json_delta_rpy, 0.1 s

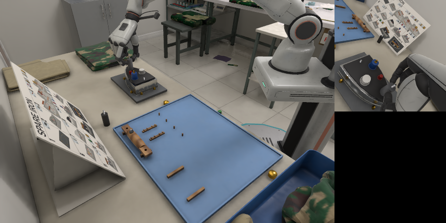R 803 9 96, 0 0 -100, 50 87 0, 15, tips 25 41 154, 25 90 156, 9 64 99, -14 59 87, -31 58 79. Base. Camera 537 955 551, 7 -79 -61, -100 -8 -2

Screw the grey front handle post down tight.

{"arm": {"grip": 0.09, "thumb": {"thumb_x": -6.0, "thumb_y": 2.2, "thumb_z": -0.1}, "index": {"index_x": 5.3, "index_y": -2.1, "index_z": 0.0}}}
